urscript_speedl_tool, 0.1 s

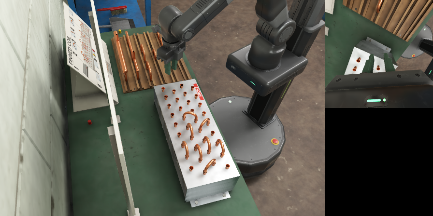R 41 764 809, 2 100 0, 68 -1 73, 26. Base. Camera 926, 1 78 62, 100 -1 0

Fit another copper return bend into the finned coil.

speedl(in_tool([0.209, 0.117, 0.048, 0.03, -0.08, 0.51]), a=5)
rq_move(196)
set_base([0.000, 0.000, 0.00])
